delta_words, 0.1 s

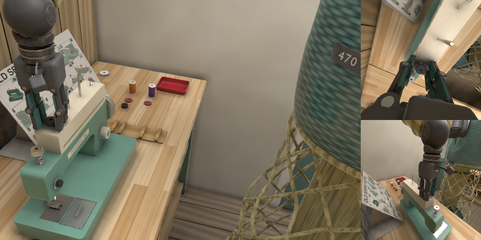R -252 424 571, 0 100 0, 100 0 0, 35. Base. Camera 694, 5 58 81, 100 -9 0

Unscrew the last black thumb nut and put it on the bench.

R right 1 cw 24
